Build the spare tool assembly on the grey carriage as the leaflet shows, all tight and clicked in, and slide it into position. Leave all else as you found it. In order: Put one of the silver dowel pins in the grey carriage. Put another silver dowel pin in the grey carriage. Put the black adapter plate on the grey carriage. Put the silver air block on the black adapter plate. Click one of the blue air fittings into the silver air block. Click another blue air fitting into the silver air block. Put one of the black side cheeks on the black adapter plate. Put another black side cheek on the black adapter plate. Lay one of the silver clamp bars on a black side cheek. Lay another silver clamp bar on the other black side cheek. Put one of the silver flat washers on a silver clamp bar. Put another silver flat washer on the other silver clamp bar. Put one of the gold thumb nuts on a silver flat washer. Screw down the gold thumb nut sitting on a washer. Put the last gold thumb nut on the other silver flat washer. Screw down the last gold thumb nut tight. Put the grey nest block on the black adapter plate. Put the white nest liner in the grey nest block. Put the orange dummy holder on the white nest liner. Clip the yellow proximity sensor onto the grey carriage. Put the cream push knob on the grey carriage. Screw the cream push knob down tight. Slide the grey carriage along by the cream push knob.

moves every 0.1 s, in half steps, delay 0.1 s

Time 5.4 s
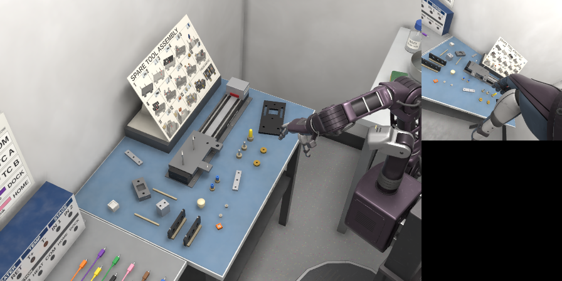C549 R559798501500600500429500570081t513490603i518589604m503590605r489590602l476588586e636762517

hold
R500498500
R500490500e500490500
R499480498e500478500
R499470498e500466500
R499462498e500460500
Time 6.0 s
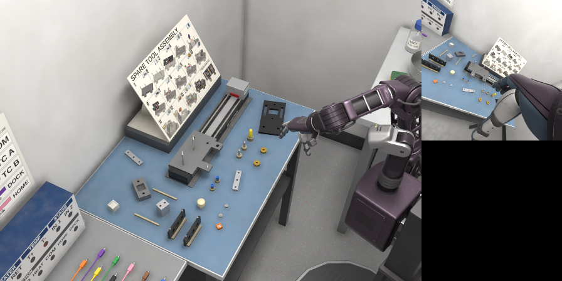C549 R559795501500600500429500570081t513490603i518589604m503590605r489590602l476588586e636759517

R498452501e500456500
R498442501e497454499
R499444498e497454499
R499452498e500454500
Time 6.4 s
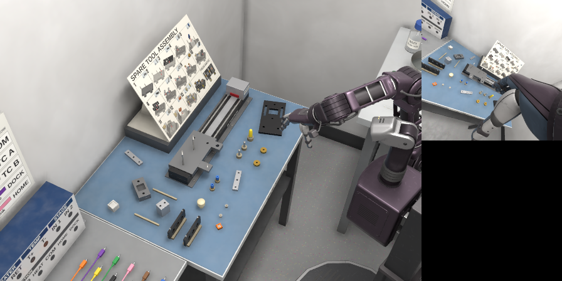C549 R559784501500600500429500570081t513490603i518589604m503590605r489590602l476588586e636750516

R499456498e500456500
R498456501e500456500
R499454498e501456497
R499456498e500456500
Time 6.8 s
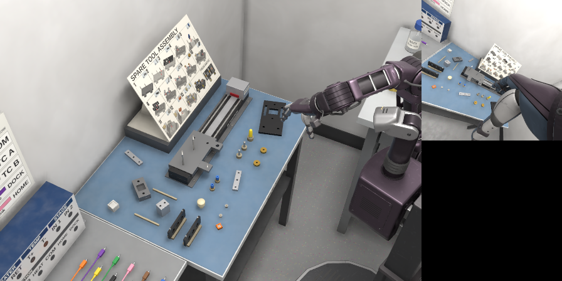C549 R559776501500600500429500570081t513490603i518589604m503590605r489590602l476588586e636741516

R499454498e500454500
R498458501e499454503
R498456501e501454502
R500454500e500454500
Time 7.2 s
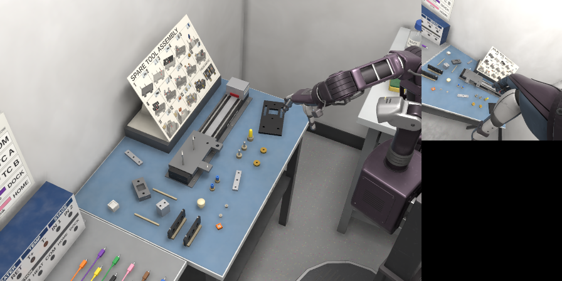C549 R559767501500600500429500570081t513490603i518589604m503590605r489590602l476588586e636731516

R499452498e501454497
R499456498e500454500
R499456498e500454500
R498454501e501454502
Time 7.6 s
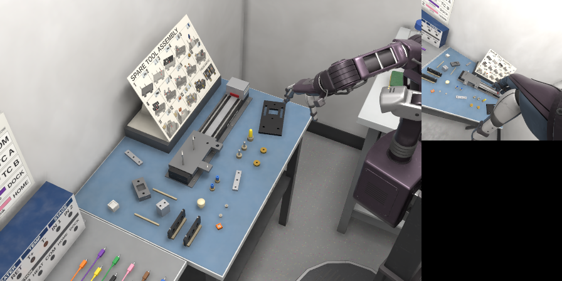C549 R559758501500600500429500570081t513490603i518589604m503590605r489590602l476588586e636722516

R498452501e500454500
R499454498e500454500
R499456498e500454500
R499456498e501454502
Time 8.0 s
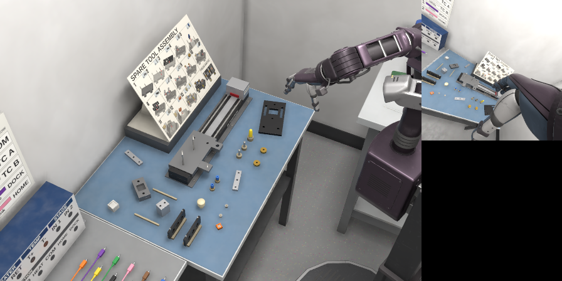C549 R559748501500600500429500570081t513490603i518589604m503590605r489590602l476588586e636713516

R500456500e501454502
R500462500e501456502
R498468501e501456502
R497480499e500470500
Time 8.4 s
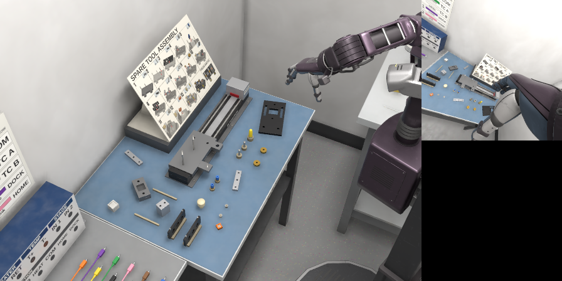C549 R559739501500600500429500570081t513490603i518589604m503590605r489590602l476588586e636704517

R497490499e500486500
hold
R500498500
hold
hold
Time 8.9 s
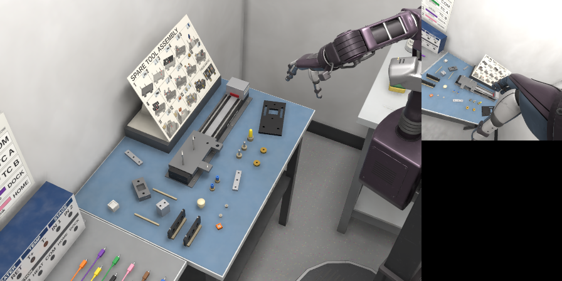C549 R559738501500600500429500570081t513490603i518589604m503590605r489590602l476588586e636702517

hold
B501501502
B504503510
B509506524
B514510539
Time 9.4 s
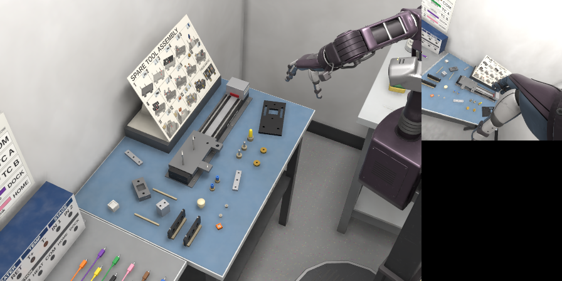C549 R556738498499600500426500567081t513490603i518589604m503590605r489590602l476588586e633702517

B519514552
B523517563
B526519570
B528521576
